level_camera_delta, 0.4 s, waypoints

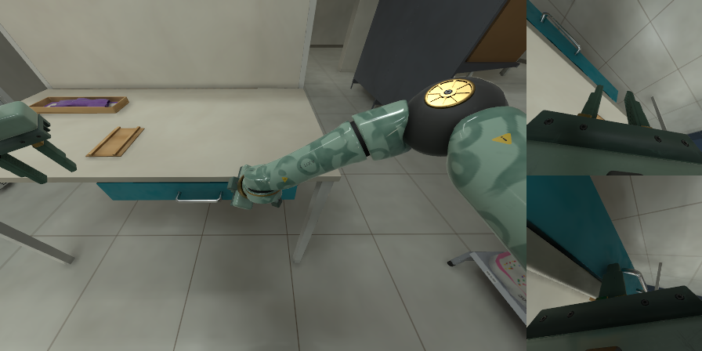R -88 436 361, -43 74 52, -21 48 -85, 0. L -411 243 250, 0 99 17, -82 10 -57, 39. Base. Head 0 46. Camera 1190, 0 72 70, 100 0 0

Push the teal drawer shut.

R499499476500500500515 L500500500 B500500500
